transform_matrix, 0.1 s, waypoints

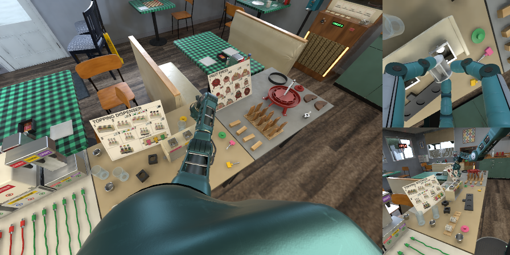R 561 -317 212, 2 -21 -98, -80 -59 11, 31, tips 0 -27 152, 14 8 149, -24 14 152. Base. Head -25 55. Camera 96 -31 923, 52 -24 -82, -42 -91 0
matrix: 0.596 -0.803 0.016 0.561 -0.784 -0.585 -0.207 -0.317 0.176 0.110 -0.978 0.212; gripper: 0.031; thumb: 0.000 -0.027 0.152; index: 0.014 0.008 0.149; middle: -0.024 0.014 0.152
base: 0.000 0.000 0.000
head: -0.438 0.959

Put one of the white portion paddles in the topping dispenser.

matrix: 0.596 -0.803 0.021 0.564 -0.782 -0.586 -0.211 -0.334 0.181 0.109 -0.977 0.206; gripper: 0.016; thumb: 0.000 -0.016 0.148; index: 0.012 0.006 0.147; middle: -0.009 0.007 0.146
base: 0.001 0.000 0.000
head: -0.442 0.961
